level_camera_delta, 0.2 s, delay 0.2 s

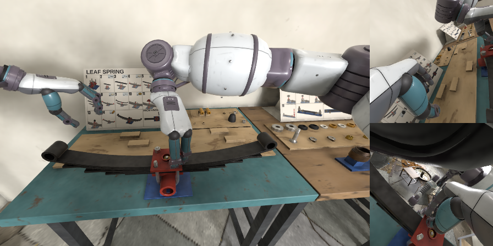R -22 272 277, -4 100 -8, 25 -7 -97, 2, tips 21 45 152, 34 67 154, 8 68 154. L -335 228 427, 19 96 18, -69 26 -68, 57, tips 21 -19 153, 30 -97 155, 6 -96 155. Base. Head -4 31. Camera 397, 0 52 86, 100 0 0

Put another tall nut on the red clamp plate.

R504501499500584501498t502516495i498493497m500493496 L501500500500500500499t500500500i500500500m500500500 B500500500
